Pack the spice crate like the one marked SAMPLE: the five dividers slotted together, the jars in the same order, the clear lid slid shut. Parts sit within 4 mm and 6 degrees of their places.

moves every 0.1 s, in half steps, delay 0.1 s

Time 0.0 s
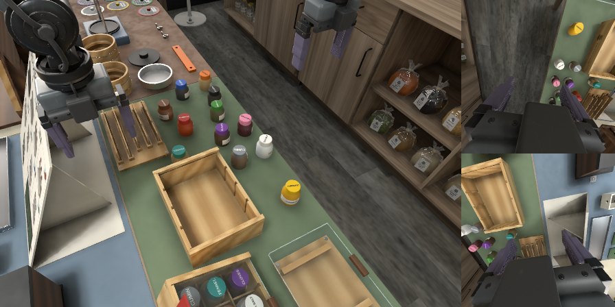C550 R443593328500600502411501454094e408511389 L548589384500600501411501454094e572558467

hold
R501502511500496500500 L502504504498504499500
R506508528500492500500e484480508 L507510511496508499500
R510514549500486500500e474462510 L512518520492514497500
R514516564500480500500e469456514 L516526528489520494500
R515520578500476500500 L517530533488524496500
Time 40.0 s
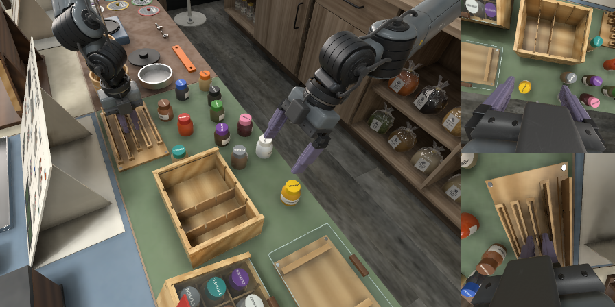C550 R430645388500600502411501455019e408523439 L528617341464591481454500589094e622557404

R501500498500500500481
hold
R500500500
hold
hold
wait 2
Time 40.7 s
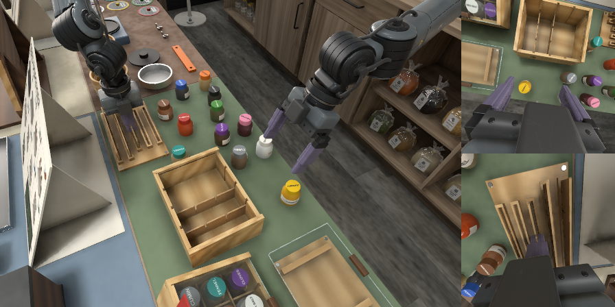C550 R430645388500600502411501455002e408523439 L528617341464591481454500589094e622557404

hold
R500482500
R502460501
R499438502
R499426502
R507422491500508500500
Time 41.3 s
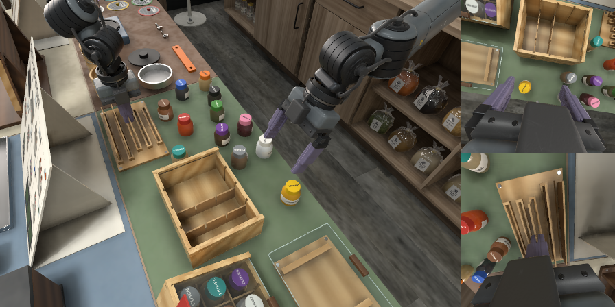C550 R431632388500600501411501455002e404515441 L528617341463591481454500589094e622557404

R522432482500518500500
R533458470500526500500
R537484463500532500500
R538496458500536500500
R537500463501536498500
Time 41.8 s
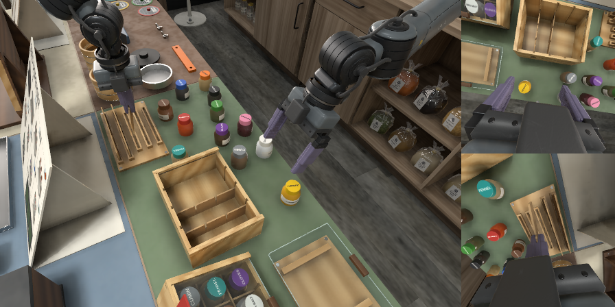C550 R437622381500600501403500475002e404515439 L528617341464591481454500589094e622557404

R537502463500536500500
R539502459500534500500
R541502461500534500500
R539502459500534500500
R539500459500534500500
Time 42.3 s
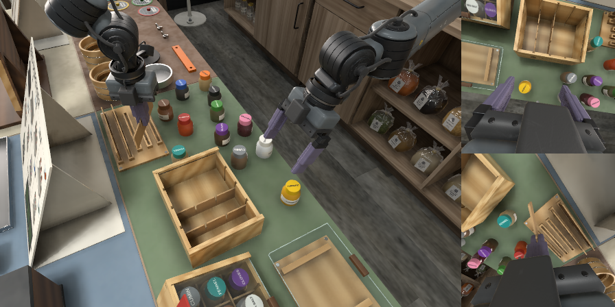C550 R449623370501600501401501512002e411529429 L528617341464591481454500589094e622557403

R539500459500536500500
R539500459500536500500e528530458
R538502461500534500500
R539500462500534500500e526522454
R539498462500536500500e524514450
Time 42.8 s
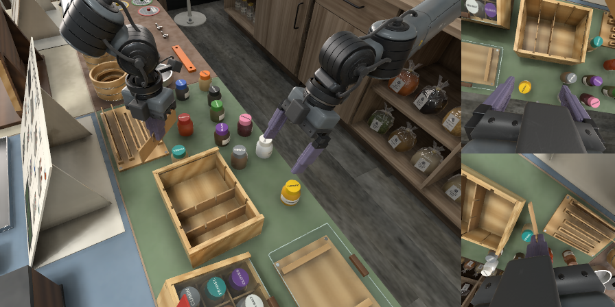C550 R460623360502600501410501544002e419537417 L528617341464591481454500589094e622558404

R538498458500534500500
R538500458500534500500
R539500462500536500500e528512454
R539498462500536500500e524504450
R541498461500534500500
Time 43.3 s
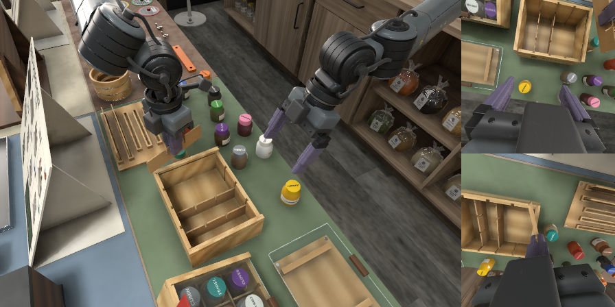C550 R470623349502600500431501572002e427541404 L528617341464591481454500589094e622558404

R541498461500534500500
R537502465500530500500
R531506471500526500500e552530492
R519514482500518500500
R511522496500508500500
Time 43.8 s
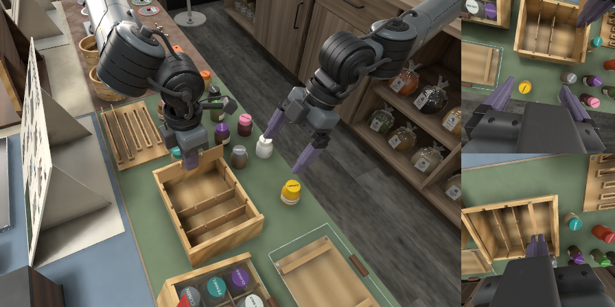C550 R480624341502600500452501587002e438546398 L528617341464591481454500589094e622557403

R502514497
hold
R500500500
hold
hold
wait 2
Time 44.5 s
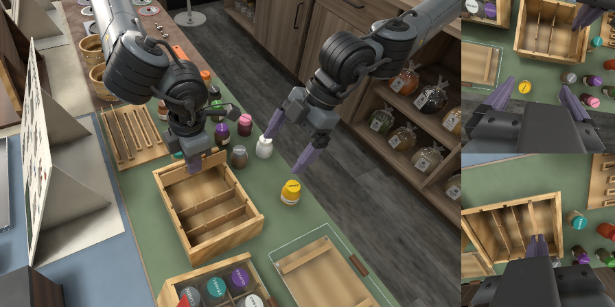C550 R480626341502600500452501588002e439547399 L528617341464591481454500589094e622557404

R498502499500502500500
R498504496
R500506497
R501504498
hold
hold
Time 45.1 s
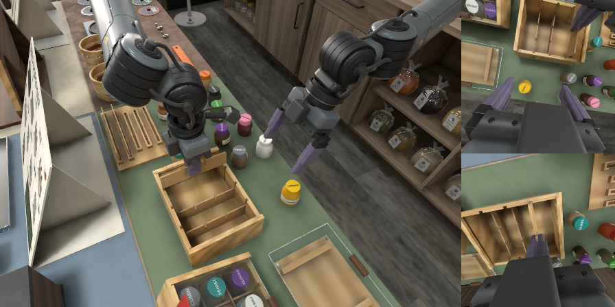C550 R480627341502600500453501588002e439547398 L528617341464591481454500589094e622557404

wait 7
R501502498
R501504498
hold
R500504500
R500504500
R502504501
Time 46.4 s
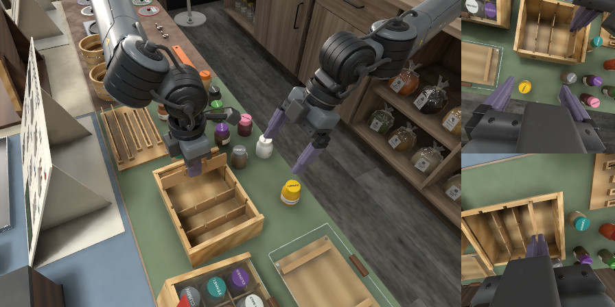C550 R480628340502600500453501588002e439547398 L528617341464591481454500589094e622557404

R500504500
R498506499
R498506499
R500506500
hold
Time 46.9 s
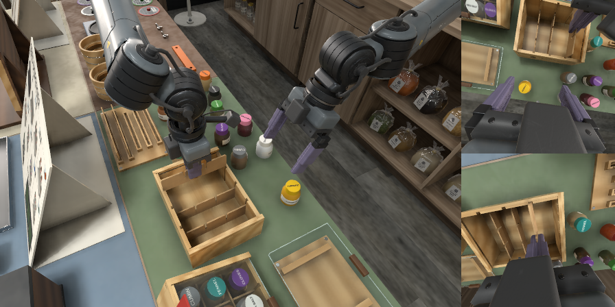C550 R480629340502600500453501588002e440547399 L528617341464591481454500589094e622557404

R501504498
R501504498
R500504500
R500504500
hold
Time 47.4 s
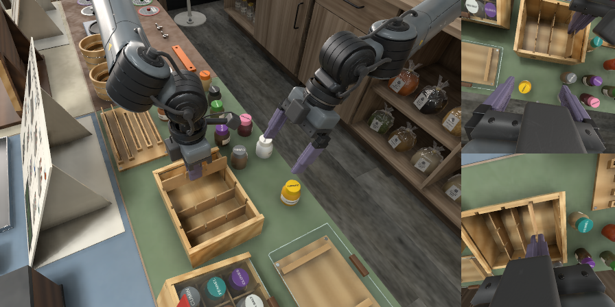C550 R480630340502600500453501588002e440547399 L528617341464591481454500589094e622557404

R500504500
R500506500
R500508500
R500508500
R500510500
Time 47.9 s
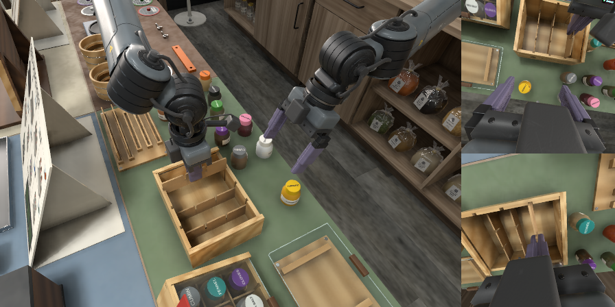C550 R480632340502600500453501588002e440547399 L528617341464591481454500589094e622557404

R499512502
R499512502
R499512502
R500510500
R500510500
